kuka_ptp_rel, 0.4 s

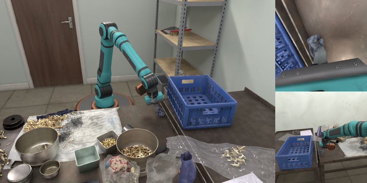R joints -23 13 104 16 58 -162, 698 322 785, 1 25 -97, -5 -97 -26, 0. Camera 1737 -24 1511, -86 18 -47, 20 98 1

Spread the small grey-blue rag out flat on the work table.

PTP_REL {A1 0.03, A2 0.44, A3 0.69, A4 0.20, A5 -1.07, A6 -0.39}
GRIP(0.4)
